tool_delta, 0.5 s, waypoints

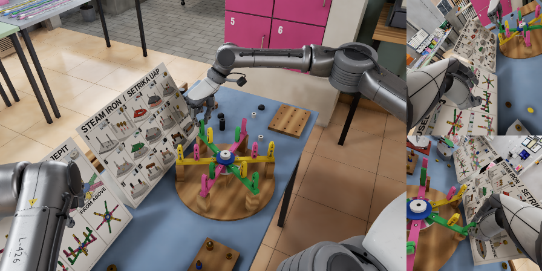R -19 655 824, 0 100 0, -90 0 -44, 2, tips 16 38 134, 17 63 135, 7 49 68, -11 47 60. L -288 560 405, 0 100 0, 7 0 -100, 32, tips 15 -27 134, 25 -75 135, 7 -75 135, -11 -44 71. Base. Camera 804, -1 66 76, 100 2 0

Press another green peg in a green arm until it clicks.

R500500500500500500509t499494500i499506500m500497507r500497507 L500500500500500500499t500501500i500501500m500500500r500500500 B500500500
